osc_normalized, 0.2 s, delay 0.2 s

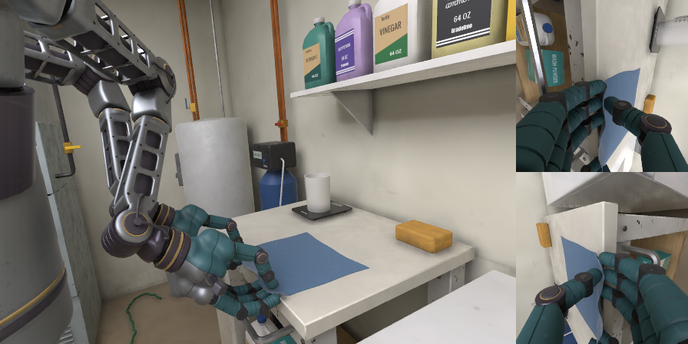R 398 -405 21, 55 -56 -62, -43 44 -79, 0, tips 0 -15 233, 37 6 234, 0 13 236, -37 5 234. L 555 -254 25, 56 -57 -61, 43 -43 80, 0, tips 0 18 233, 37 -6 235, 0 -10 236, -37 -6 235. Camera -175 -634 424, 92 35 -18, 34 -94 -9

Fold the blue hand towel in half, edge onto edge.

[-0.002, -0.007, -0.005, 0.000, 0.000, 0.000, 1.00, 0.000, 0.000, 0.000, 0.000, 0.000, 0.000, 0.000, 0.000, 0.000, 0.000, 0.000, 0.000, 0.000, 0.000, 0.000, 0.000, 0.000, 0.000, 1.00, 0.000, -0.031, -0.014, 0.000, 0.014, -0.007, 0.000, 0.021, -0.007, 0.000, 0.014, -0.007]
